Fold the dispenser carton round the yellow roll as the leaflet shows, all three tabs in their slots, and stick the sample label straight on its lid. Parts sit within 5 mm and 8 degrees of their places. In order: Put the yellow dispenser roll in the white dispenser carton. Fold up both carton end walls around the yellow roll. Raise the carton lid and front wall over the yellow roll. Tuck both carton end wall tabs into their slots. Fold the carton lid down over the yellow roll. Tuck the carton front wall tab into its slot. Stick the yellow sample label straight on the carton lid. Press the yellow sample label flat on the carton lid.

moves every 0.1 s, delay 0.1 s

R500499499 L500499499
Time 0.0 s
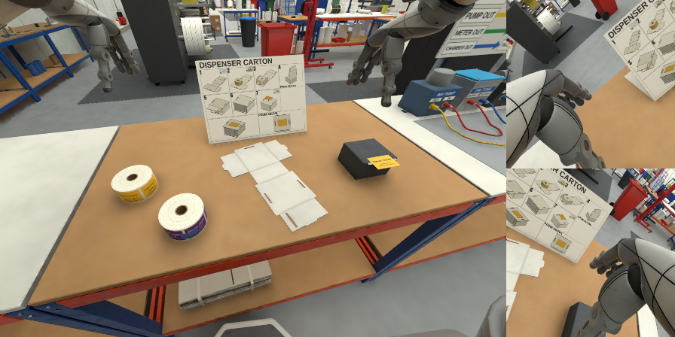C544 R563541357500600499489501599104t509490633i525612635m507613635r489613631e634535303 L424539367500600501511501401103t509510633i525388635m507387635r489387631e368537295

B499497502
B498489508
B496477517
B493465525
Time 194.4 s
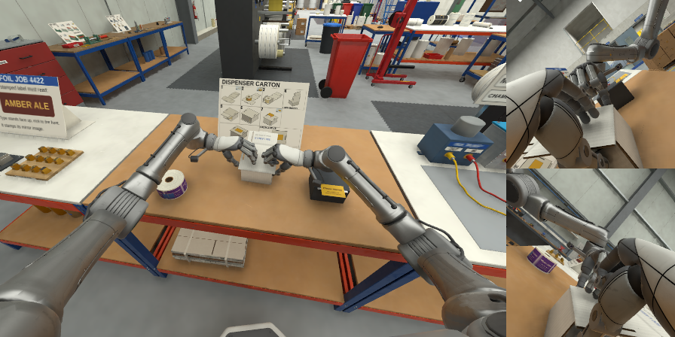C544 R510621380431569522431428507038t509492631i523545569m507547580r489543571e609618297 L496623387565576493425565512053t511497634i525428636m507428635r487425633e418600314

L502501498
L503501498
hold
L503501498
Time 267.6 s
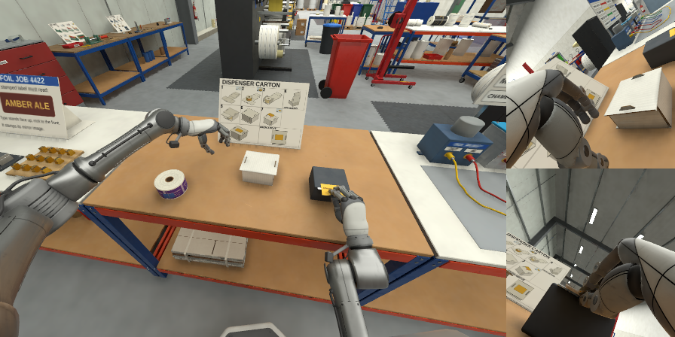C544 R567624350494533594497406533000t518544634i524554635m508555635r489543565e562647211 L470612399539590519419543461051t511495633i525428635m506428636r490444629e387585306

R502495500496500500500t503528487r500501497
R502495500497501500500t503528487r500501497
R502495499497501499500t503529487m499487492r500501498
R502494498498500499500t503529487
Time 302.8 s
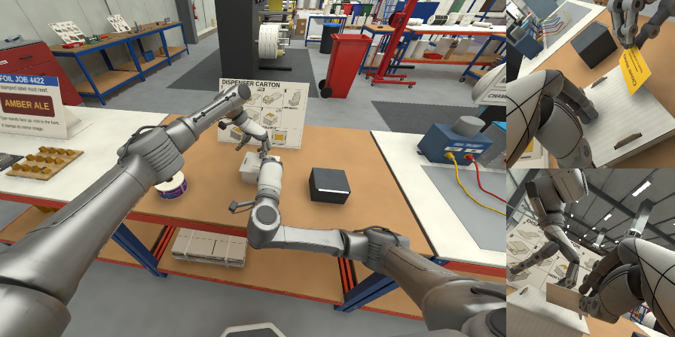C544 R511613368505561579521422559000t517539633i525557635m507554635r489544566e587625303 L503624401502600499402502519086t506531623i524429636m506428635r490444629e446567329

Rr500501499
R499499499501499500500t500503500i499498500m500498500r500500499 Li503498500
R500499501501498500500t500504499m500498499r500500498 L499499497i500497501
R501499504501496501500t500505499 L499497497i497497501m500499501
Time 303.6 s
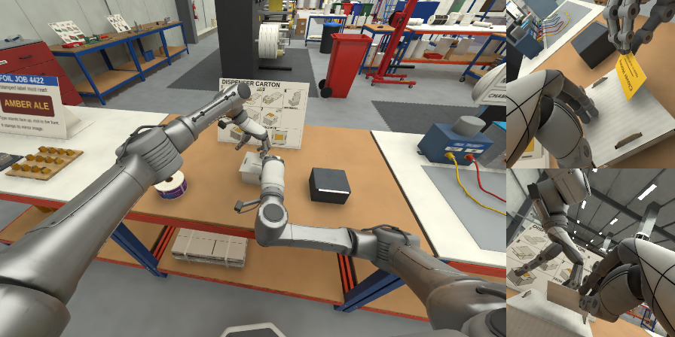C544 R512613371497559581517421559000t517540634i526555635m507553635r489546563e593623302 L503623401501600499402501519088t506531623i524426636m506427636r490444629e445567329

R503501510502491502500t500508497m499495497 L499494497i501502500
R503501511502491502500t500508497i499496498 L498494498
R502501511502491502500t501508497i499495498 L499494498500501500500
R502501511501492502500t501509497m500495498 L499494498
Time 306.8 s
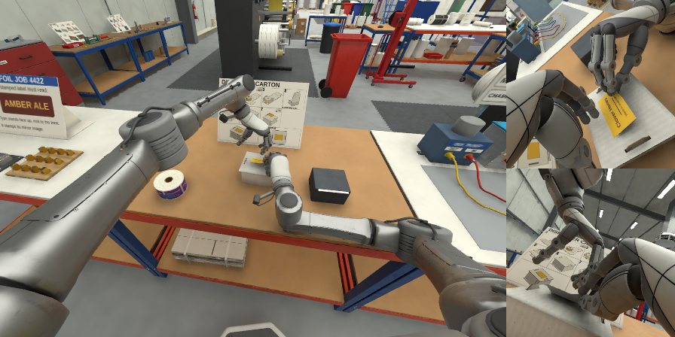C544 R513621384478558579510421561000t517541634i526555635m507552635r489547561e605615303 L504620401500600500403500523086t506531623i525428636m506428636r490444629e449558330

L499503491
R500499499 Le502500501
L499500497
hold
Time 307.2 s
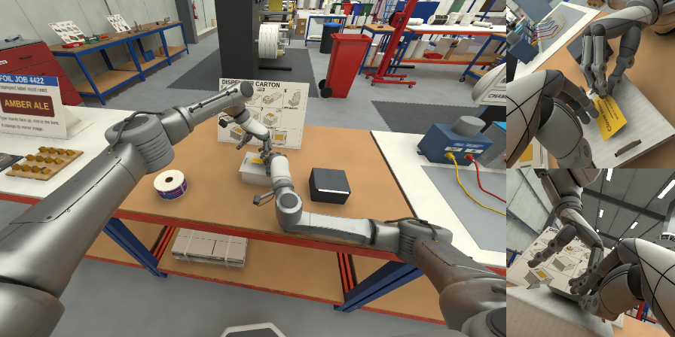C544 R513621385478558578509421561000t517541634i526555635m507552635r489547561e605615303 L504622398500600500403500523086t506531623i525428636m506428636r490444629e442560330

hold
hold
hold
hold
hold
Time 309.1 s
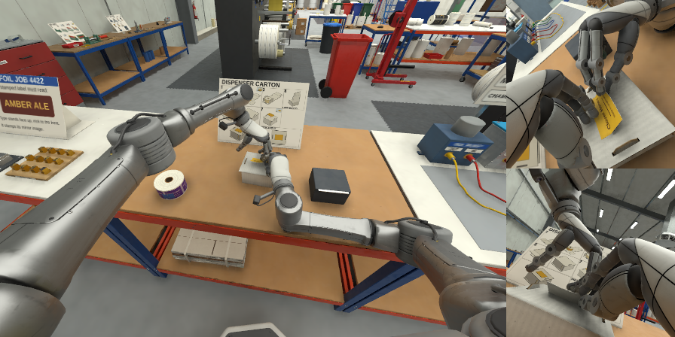C544 R513621385478558578509421561000t517541634i526555635m507552635r489547561e605615303 L504624398500600500403500523087t506531623i525427635m506428636r490444629e443561330

L499501498i500501501
L498502498i500503501m500499499
L498503498i499505500m500498499
Li499504500m500499500
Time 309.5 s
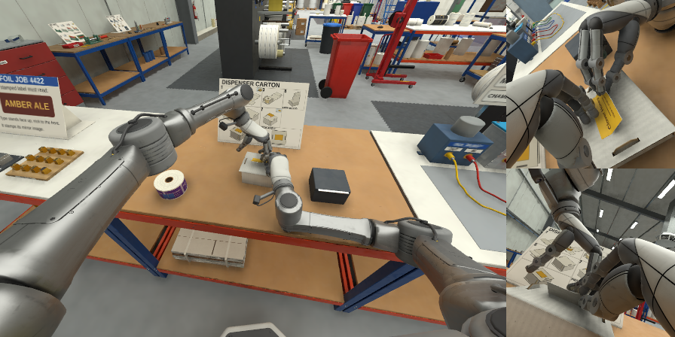C544 R513621385478558578509421561000t517541634i525555635m507552635r489547561e605615303 L504624398501600500403501523086t506531623i525428635m506428635r490444629e443561330

L498504498i499503500
Li499502500
Li499500500m500501500
Li500499499
Li501497499
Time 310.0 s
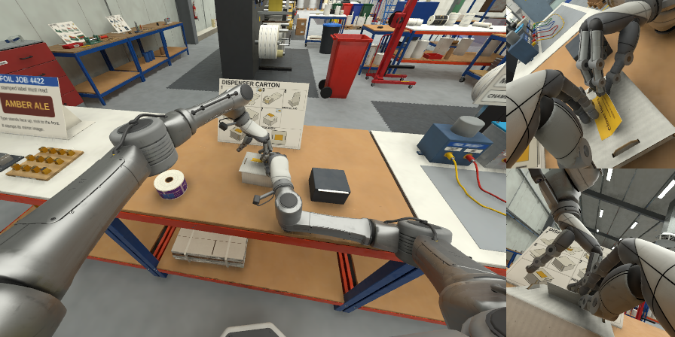C544 R513621385478558578509421561000t517541634i525555635m507552635r489547561e605615303 L504624398501600499403501523086t506531623i524429636m507428635r490444629e444561330

Li501497499
Li501497500
L498504498i501498501
Li500502501m500500501
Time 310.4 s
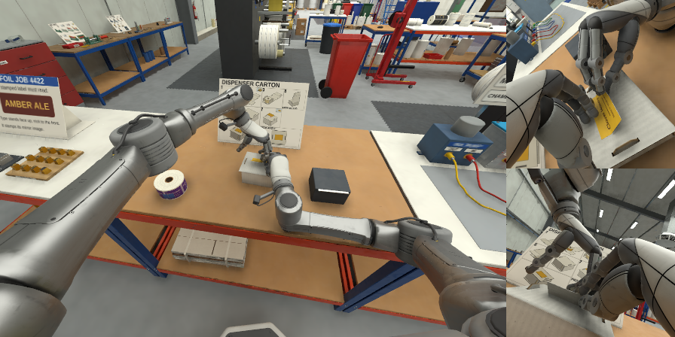C544 R513621385478558578509421561000t517541634i525555635m507552635r489547561e605615303 L504625398501600500403501523087t506531623i525428634m507428635r490444629e444562330

Li500505500
Li499506500m499499502
L498505498500500501500i499506500
Rt503509497 Li498505500m499497502
Li499502501m500495501
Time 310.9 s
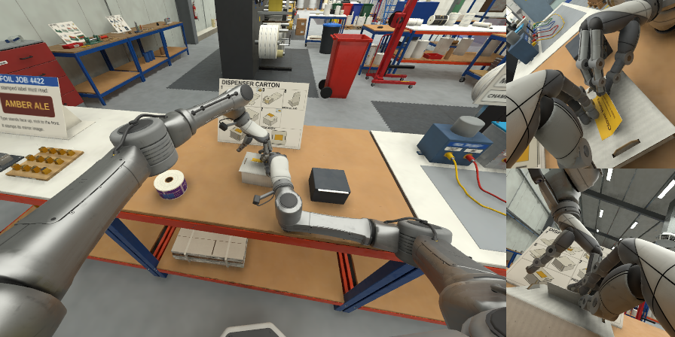C544 R513621385478558578509421561000t517541634i525555635m507552635r489547561e605615303 L504624398501600499403501523085t506531623i525430635m506429636r490444629e444562330

Li499498501m500494501
Li500494501m501493500
Rt503509497 Li501492500m502495500
Rt503509497 Lm502498499
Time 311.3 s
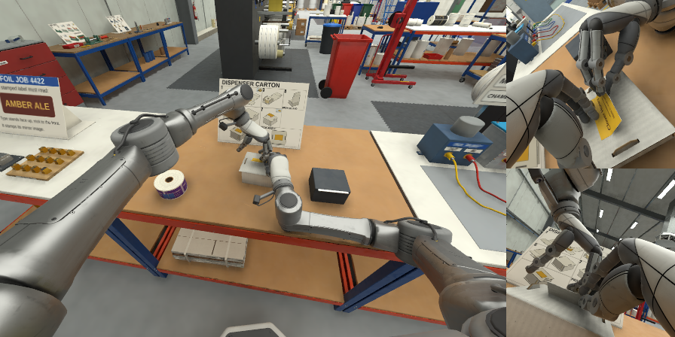C544 R513621385478558578509421561000t517541634i525555635m507552635r489547561e605615303 L504624399501600499403501523086t506531623i524431635m506425636r490444629e444562330

Rt503509497 L499502498i502492500m501503499
Rt503509497 L500499498i502491501m500507500
Rt503509497 L501496497i502492502m499506501
Rt503509497 L503493496i501499501
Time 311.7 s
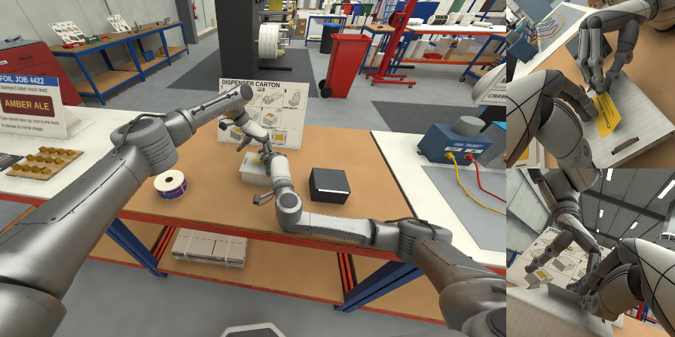C544 R513621385478558578509421561000t517541634i525555635m507552635r489547561e605615303 L504624398501600499403501523088t506531623i526425635m508427635r490444629e444561330

Rt503509497 L506493496i499506501m499500500
Rt503509497 L510495495i498507500m500498500
Rt503509497 L511498495e514497500
Rt503509497 L509499495
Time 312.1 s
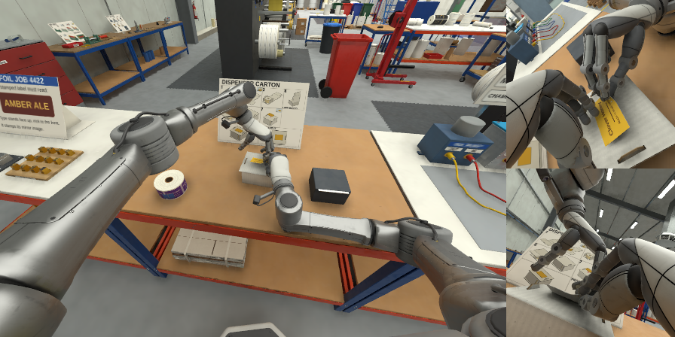C544 R513621385478558578509421561000t517541634i525555635m507552635r489547561e605615303 L507622398500600499403500523087t506531623i525427636m506429635r490444629e445560330

Rt503509497 L505499496i500500499
Rt503509497 L501498497
Rt503509497
Rt503509497
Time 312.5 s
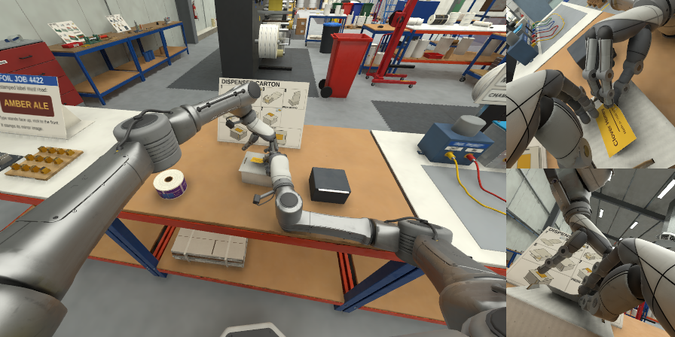C544 R513621384478558578509421561000t517541634i525555635m507552635r489547561e605615303 L510622397500600499403500523087t506531623i525428635m507428636r490444629e447559330

Rt503509497
Rt503509497 L499500497
Rt504509497 L499502497
Rt504509497 L499503498
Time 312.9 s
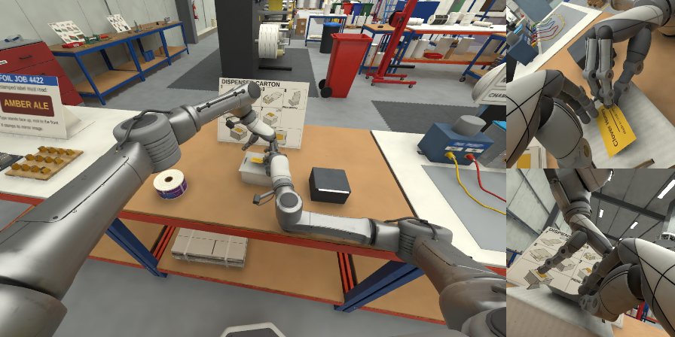C544 R513621385478558578509421561000t517541634i525555635m507552635r489547561e605615303 L510622397500600499403500523087t506531623i525428635m507428636r490444629e446559330

Rt504509497 L499503498
Rt504509497 L498503497
Rt504509497 L498502497
Rt504509497i500498499 L498502497i500500501
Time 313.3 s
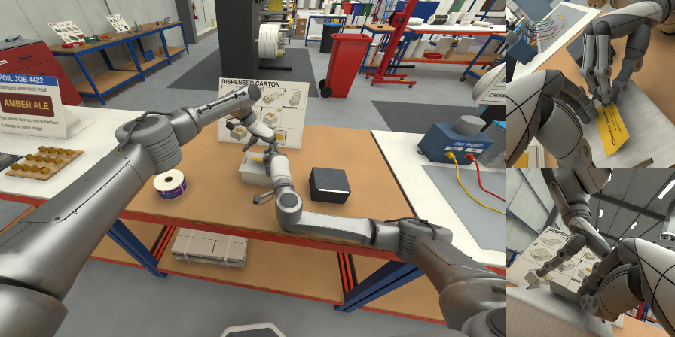C544 R513621385478558578509421561000t517541634i525555635m507552635r489547561e605615303 L510624397500600499403500523087t506531623i525428635m507428635r490444629e447560330

Rt504509497 Lm499500500
Rt504509497 L498503498i500500501
Rt504509497 L498503498
Rt504509497 Li501498501
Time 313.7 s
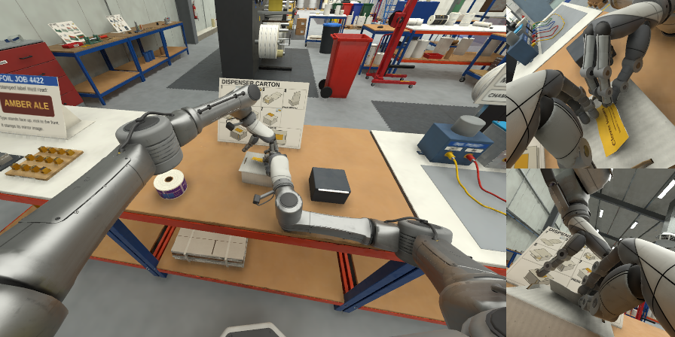C544 R513621385478558578509421561000t517541634i526555635m507552635r489547561e605615303 L510624397501600499403501523086t506531623i525429636m506428635r490444629e447560330

Rt504509497 Lm501500500
Rt500499500i500502500m500503500 Li501497500
Rt501500500m500502500 Li500497500
Ri500502500m500502500 Li500496499
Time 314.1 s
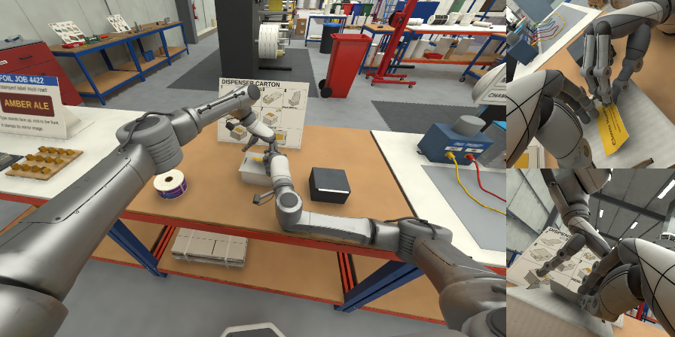C544 R513621385478558578509421561000t517541634i526556635m507553635r489547561e605615303 L510624397501600499403501523087t506531623i525428635m507428635r490444629e447560330

Ri500502500m500503501 Li499496500
Ri500502500m501504501 Lm499500500
Ri500502500m501504501 Li499498501
Ri501503500m501504501 Li500501501
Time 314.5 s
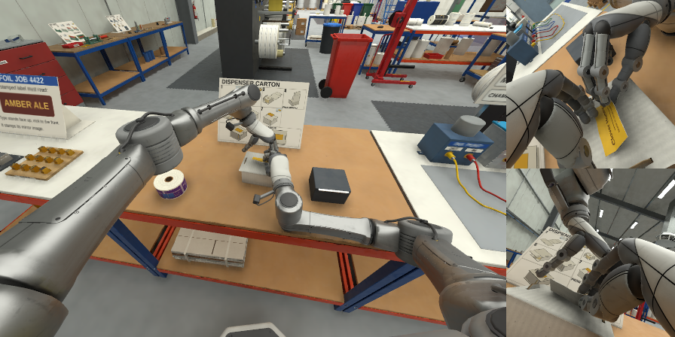C544 R513621385478558578509421561001t517540634i526558635m508557636r489547561e605615303 L510624397501600499403501523087t506531623i524427635m506428635r490444629e447560330

Ri501503501m500504502 Li500504501
Li501506500
Rm500501501 Li501505500
Li501504500m501500500
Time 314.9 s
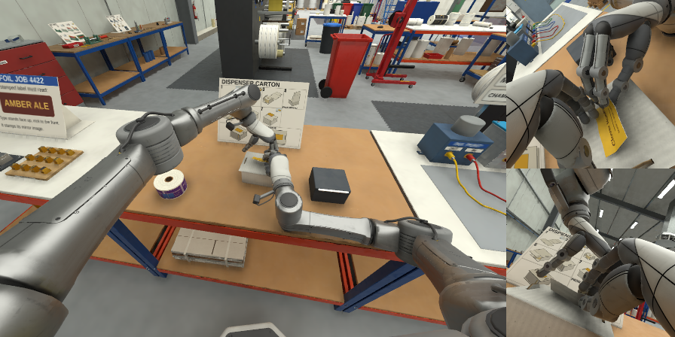C544 R513621385478558578509421561005t517541634i527562636m508561638r489547561e605615303 L510624397501600499403501523086t506531623i525429635m506428635r490444629e447560330

Li501501500
Li500498500
Li499495500
R499499497 Li498493500
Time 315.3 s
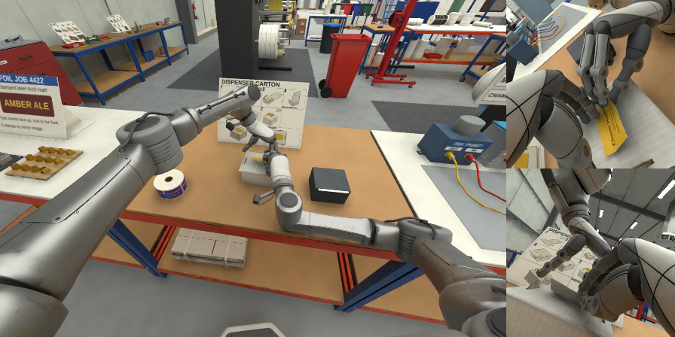C544 R513621385478558578509421561005t517541634i527562636m508561638r489547561e605615303 L510624397501600499403501523085t506531623i526430635m507428635r490444629e447560330

R498499495 Li498492500
R497499493 Li498491501m499500500
R497498492
R497498491 Li501499501
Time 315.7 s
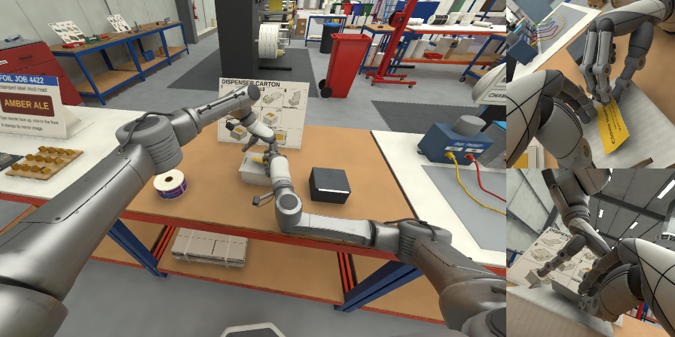C544 R513621383479558578510421561006t517539634i527562636m508561638r489547561e605616302 L510624397501600499403501523088t506531623i523425635m506428635r490444629e447560330

R497497490 Li502504501
R497497490 Li503506501
R497498492 Li503506500m501500500
Li502507500
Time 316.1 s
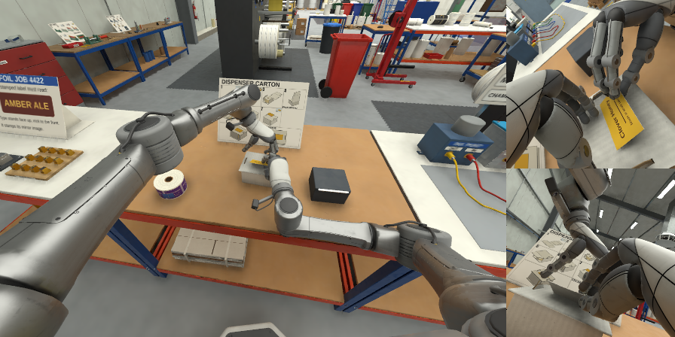C544 R512620380478558578510421561005t517541634i527562636m508561638r489547561e605617301 L510624397501600499403501523087t506531623i525427636m506428635r490444629e447560330

R498499498 Li500507499
Li499506499
Li497503498
L497502498i497499499
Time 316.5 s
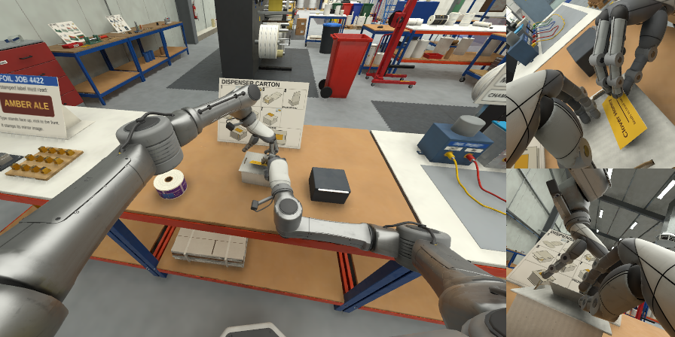C544 R512620379478558578510421561005t517541634i527562636m508561638r489547561e604617301 L510624397501600499403501523085t506531623i526431636m507428635r490444629e447560330

L496498499i497495499
L495493499500500500500i499495500m499501501
L493491499499500498500i501498500
L489492499499500495500i502500501
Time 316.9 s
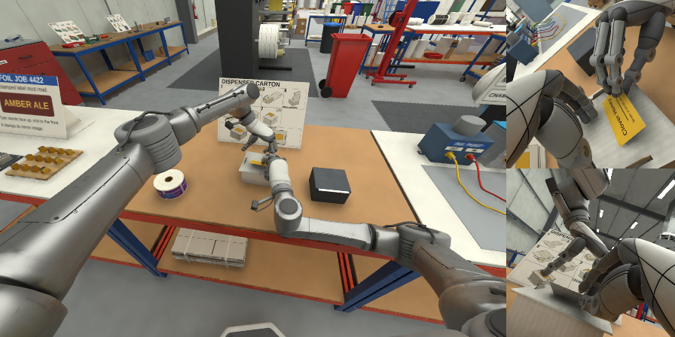C544 R512620379478558578509421561005t517541634i527562636m508561638r489547561e605617301 L509623397501600499403501523087t506531623i523427635m506428636r490444629e447560330

L485495498498500491500i501501501
L482498498498500489500m500500499
L479500498497500488500
L479501497497500488500
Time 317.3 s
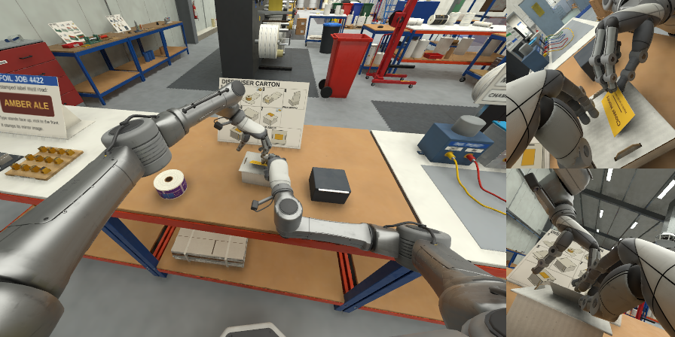C544 R512620379478558578509421561005t517541634i527562636m508561638r489547561e605617301 L504621398514599497404514523086t506531623i525428636m506428635r490444629e440562330

L478500496497500489500
L478500495497500490500e489507498
L481500496498500491500
L486499497499500494500
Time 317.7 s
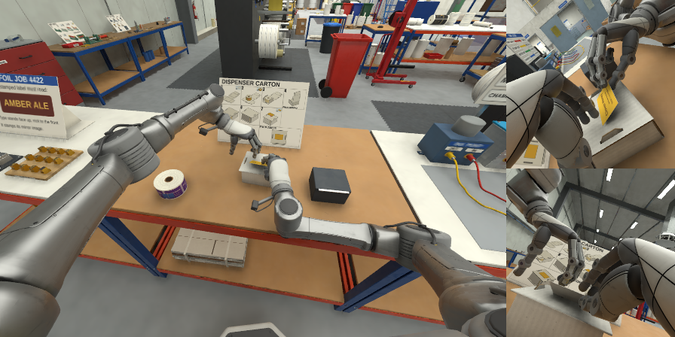C544 R512620379478558578509421561005t517541634i527562636m508561638r489547561e605617301 L496622397530595493407531522086t506531623i525428636m506428635r490444629e432567328

L492499497499500497500
hold
hold
L500499497
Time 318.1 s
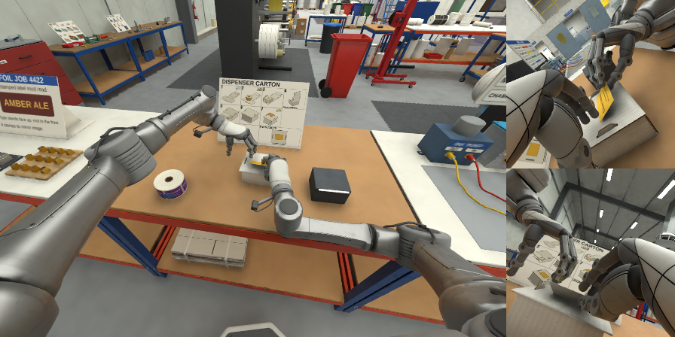C544 R512620379478558578509421561005t517541634i527562636m508561638r489547561e605617301 L493622397534594492409535522086t506531623i525428636m506428635r490444629e429568328

hold
Li500492500m500492500
Li499487501m500490501
Li499487501m500490502
Li500487501m500489501
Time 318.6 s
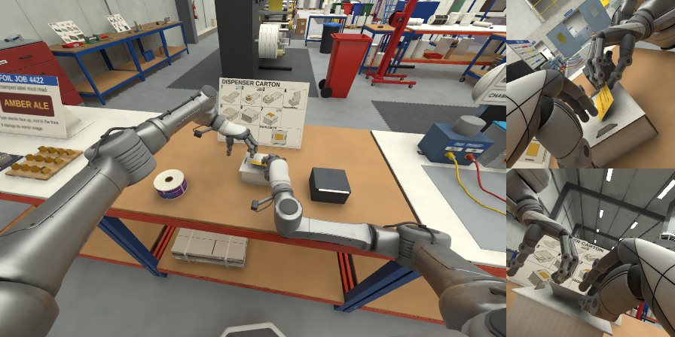C544 R512620379478558578509421561005t517541634i527562636m508561638r489547561e605617301 L493622397534594492409535522093t506531623i524421636m506422635r490444629e429568328

Li501488500m500490500
Li501489499m500491500
Li501491499m500491499
Li500494499m500491499
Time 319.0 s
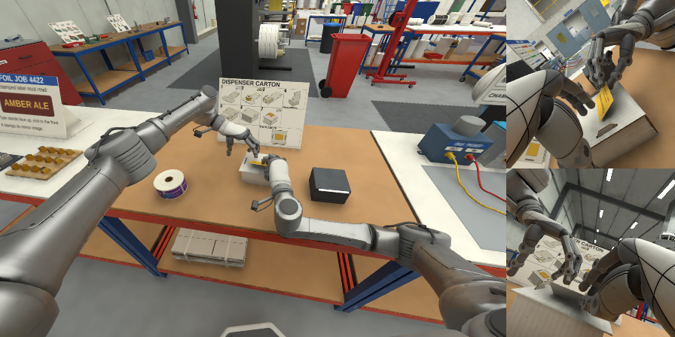C544 R512620379478558578509421561005t517541634i527562636m508561638r489547561e605617301 L493622397534594492409535522103t506531623i525405636m506410636r490444629e429568328

Lm500492499
hold
hold
Lr499493501
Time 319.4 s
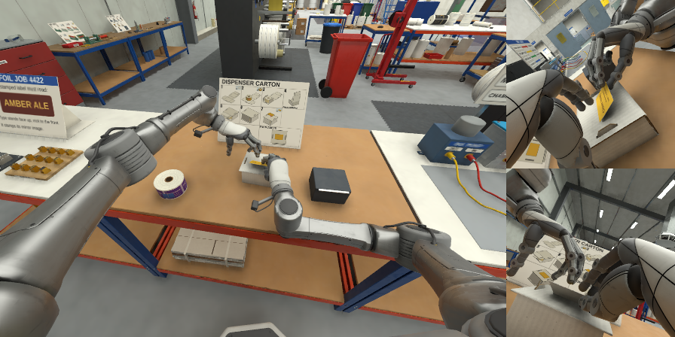C544 R512620379478558578509421561005t517541634i527562636m508561638r489547561e605617301 L493622397534594492409535522103t506531623i525399635m506400635r490444629e429568328

Lr499492501
Lr500488504
Lr500488504
Lr500488503
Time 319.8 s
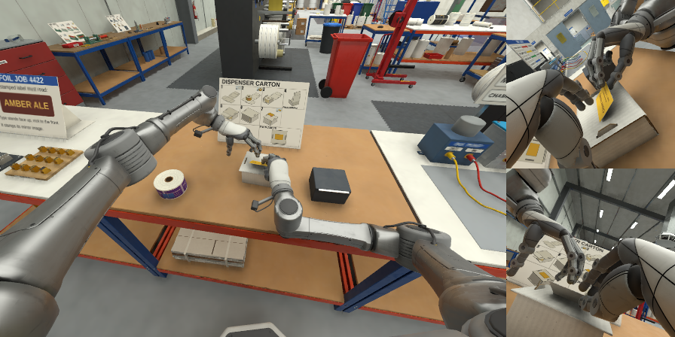C544 R512620379478558578509421561005t517541634i527562636m508561638r489547561e605617301 L493622397534594492409535522103t506531623i525399635m506400635r489433632e429568328

Lr500490501
Lr500490501
Lr500490500
Lr500490500
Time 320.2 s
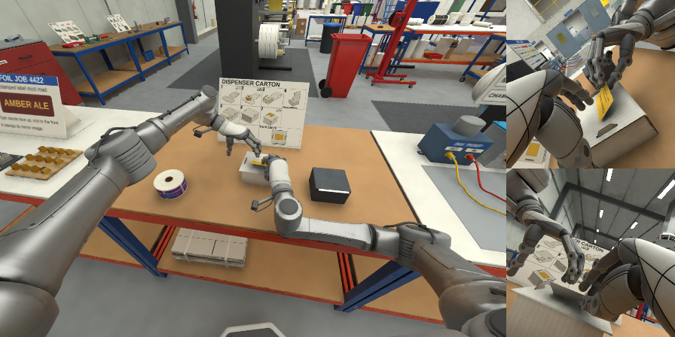C544 R512620379478558578509421561005t517541634i527562636m508561638r489547561e605617301 L493622397534594492409535522103t506531623i525399635m506400635r489420634e429568328

Lr500491499
Lr500491499
Lr500491499
Lr500490499
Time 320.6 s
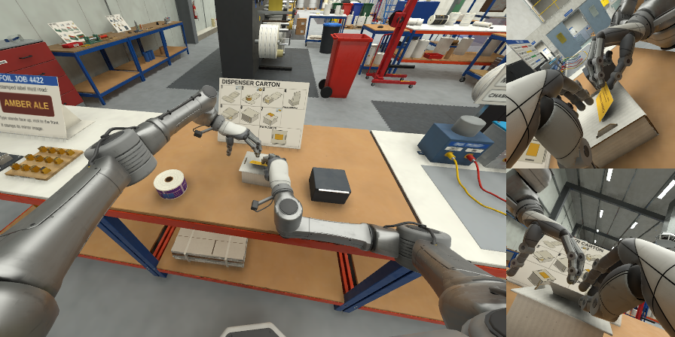C544 R512620379478558578509421561005t517541634i527562636m508561638r489547561e605617301 L493622397534594492409535522103t506531623i525399635m506400635r489408633e429568328

R499499501 Lr500491499
R499500503e500496504
R500500504
R500500506
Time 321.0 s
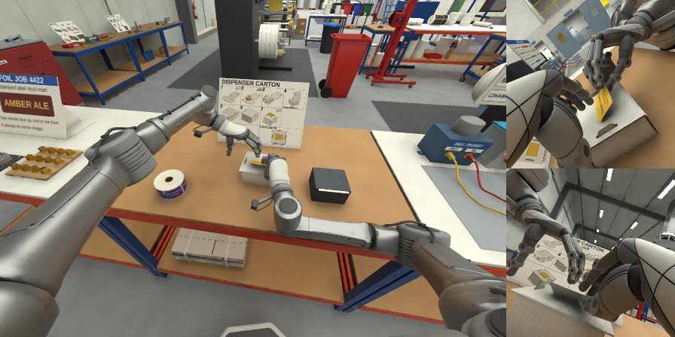C544 R512621380478558578509421561005t517541634i527562636m508561638r489547561e605617301 L493622397534594492409535522103t506531623i525399635m506400635r489398632e430568328

R500500507
R500501506
R499501505
R499500504
